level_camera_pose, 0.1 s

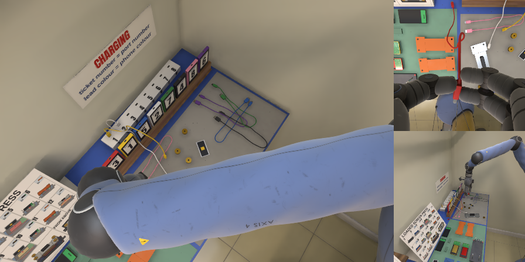R -163 707 66, -3 100 1, 64 0 77, 2, tips 0 -15 158, 15 10 160, -15 10 161. Base. Camera 1880, 1 94 35, 100 -1 0
R459677267497600501564500577002t500500500i500500500m500500500 B500500500

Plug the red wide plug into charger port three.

R447668272494600504562500579000t500506497i500495497m500495497
